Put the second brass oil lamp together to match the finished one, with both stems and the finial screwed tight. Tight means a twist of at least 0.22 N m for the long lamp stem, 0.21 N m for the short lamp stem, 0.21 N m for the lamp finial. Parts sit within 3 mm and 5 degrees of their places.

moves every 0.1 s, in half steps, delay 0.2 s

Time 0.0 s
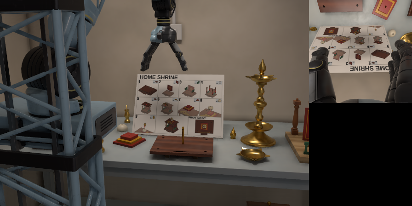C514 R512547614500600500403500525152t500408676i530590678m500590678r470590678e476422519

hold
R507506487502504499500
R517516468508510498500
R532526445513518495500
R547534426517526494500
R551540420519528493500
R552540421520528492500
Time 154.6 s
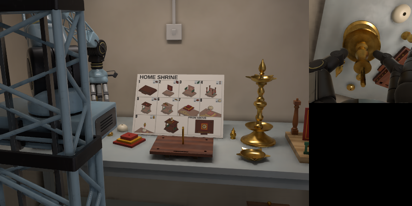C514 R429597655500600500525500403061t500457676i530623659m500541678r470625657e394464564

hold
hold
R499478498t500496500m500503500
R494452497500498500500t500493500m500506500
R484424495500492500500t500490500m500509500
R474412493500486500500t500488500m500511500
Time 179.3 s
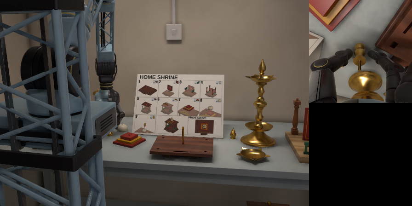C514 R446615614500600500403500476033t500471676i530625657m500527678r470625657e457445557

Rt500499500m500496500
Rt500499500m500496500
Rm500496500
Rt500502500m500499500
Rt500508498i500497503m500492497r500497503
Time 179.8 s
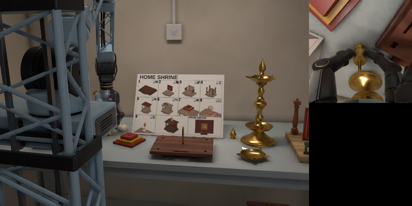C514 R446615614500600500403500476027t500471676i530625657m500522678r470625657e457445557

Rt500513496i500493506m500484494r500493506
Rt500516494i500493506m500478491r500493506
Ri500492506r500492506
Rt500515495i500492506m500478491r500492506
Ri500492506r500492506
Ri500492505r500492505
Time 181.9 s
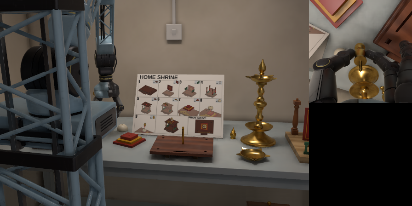C514 R446602613500600500405500468023t500475675i530599675m500521677r470599675e459437548

R496418518500464500500
R492430520498464501500
R489436522499464503500
R486438525499464503500
R485440528501464502500
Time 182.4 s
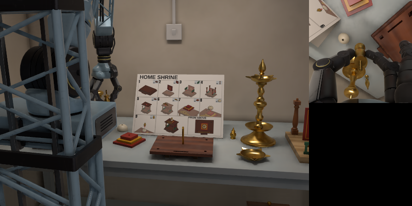C514 R444581618500600500420500440023t500475675i530599675m500521677r470599675e463430538

R483446533501464502500
R484450540499464503500e504504503
R484454544498464501500
R484456547498464501500
R481464546499464503500
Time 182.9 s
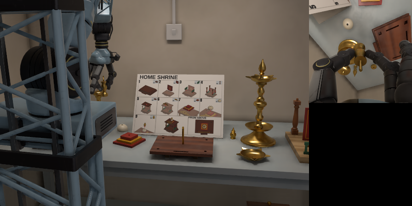C514 R440567627498600500444499417023t500475675i530599675m500521677r470599675e465430537

R481474546501464502500
R480488544501464502500
R479496547500464500500
R481500546500464500500
R482500548500466500500
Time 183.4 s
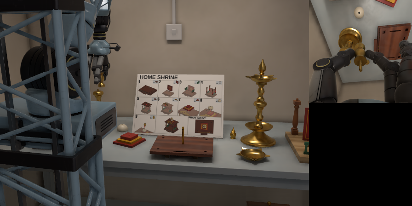C514 R435561638498600498474498403023t500475675i530599675m500521677r470599675e467436544

R483502545503466501500
R484504542503464501500
R488506533502466499500
R489510526500470500500
R491516518500478500500
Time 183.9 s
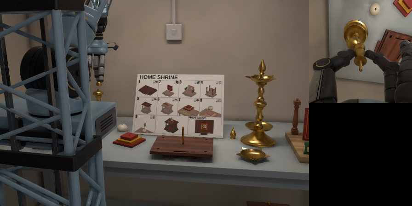C514 R431562650498600498507498400023t500475675i530599675m500521677r470599675e468445553

R497518511500484500500
R498512505
R500502500503498501500
hold
hold
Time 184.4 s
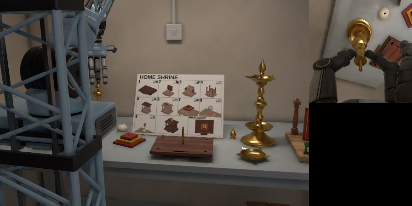C514 R429565654499600497522497402023t500475675i530599675m500521677r470599675e469449557

hold
R497498499
R496500497
R496502497
R499504498
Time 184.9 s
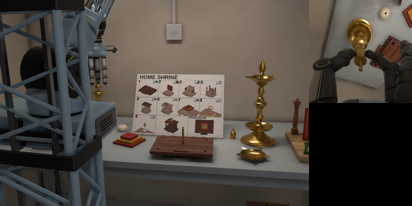C514 R429565653499600498522498402023t500475675i530599675m500521677r470599675e469449557

hold
R500500500
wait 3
R502498499
hold
R503500501
R503502501
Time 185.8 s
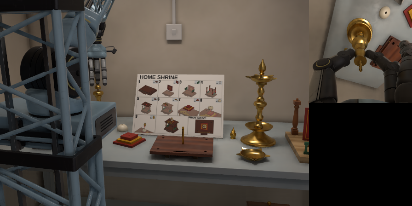C514 R429566653499600498522498402023t500475675i530599675m500521677r470599675e469449557

R502504499
hold
hold
R500500500
hold
hold
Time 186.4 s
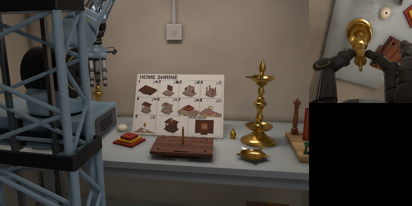C514 R429567653499600498522498402023t500475675i530599675m500521677r470599675e469450557

hold
R500498500502508499500
R500500500502516499500
R499500498502524499500
R501500497502532499500
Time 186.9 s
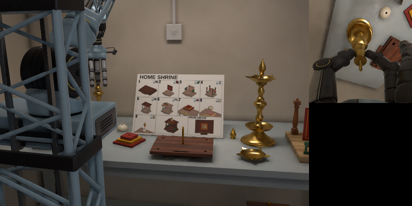C514 R429568653499600498518499402023t500475675i530599675m500521677r470599675e468449557

R502498499504538498500
R502498499501540497500
R502498499501546497500
R503498501502556499500
R503498501502572499500
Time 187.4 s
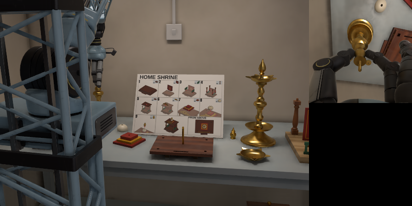C514 R429568653500600500487500401023t500475675i530599675m500521677r470599675e463446556

R503498501500586500500
R502498499500594500500
R500496500500596500500
R500496500500598500500
R501498502502598499500
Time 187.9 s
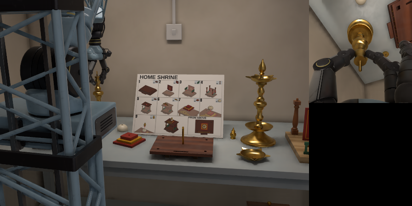C514 R429568653500600500425500434023t500475675i530599675m500521677r470599675e455443555

R501498502502598499500
R501498502499600498500
R501498502499600498500
R501496502500600500500
R501496502502600499500
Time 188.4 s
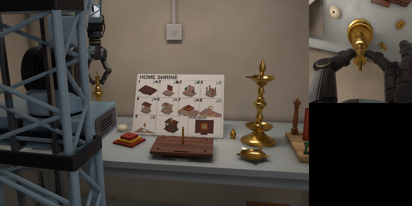C514 R428568653500600500402500517023t500475675i530599675m500521678r470599675e444441555

R501498502500598500500
R501498502499598498500
R501498502499600498500
R501498502500600500500
R503498501502600499500
